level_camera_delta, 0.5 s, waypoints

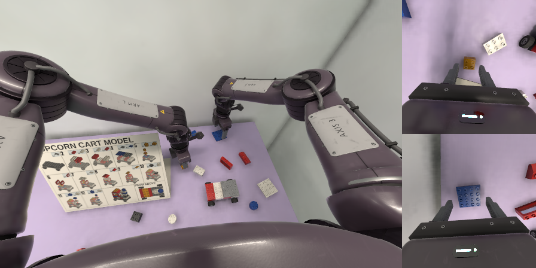R 102 622 492, 0 100 0, 37 0 -93, 80. L -81 615 309, 0 100 0, 37 0 -93, 48. Base. Camera 667, 0 80 60, 100 0 0

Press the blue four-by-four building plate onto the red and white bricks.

R499502500500500500500 L499503499 B500500500
